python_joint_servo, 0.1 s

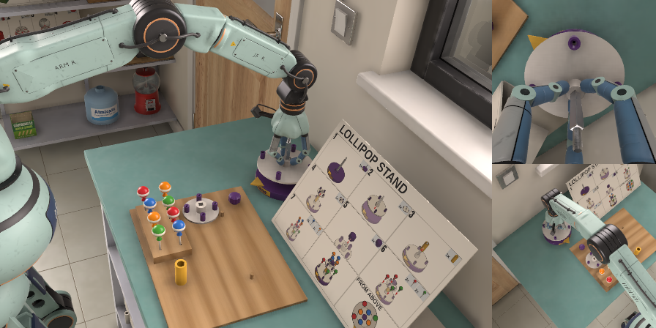R joints 1 64 52 0 59 -17, 677 -16 81, 2 0 -100, 96 27 2, 19, tips 0 -16 144, 16 9 145, -16 9 145. Torso joints 320. Base. Camera 114 -968 911, 34 71 -61, 92 -38 6
arm.servo_j([0.025, 1.115, 0.910, 0.005, 1.028, -0.297])
arm.gripper.move(0.019)
arm.move_thumb(0.000, -0.016, 0.144)
arm.move_index(0.016, 0.009, 0.145)
arm.move_middle(-0.016, 0.009, 0.145)
torso.move(0.320)
base.move(0.000, 0.000, 0.000)

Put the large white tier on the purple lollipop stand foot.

arm.servo_j([0.025, 1.143, 0.908, 0.005, 1.000, -0.297])
arm.gripper.move(0.015)
arm.move_thumb(0.000, 0.007, 0.131)
arm.move_index(-0.019, -0.007, 0.118)
arm.move_middle(0.019, -0.007, 0.118)
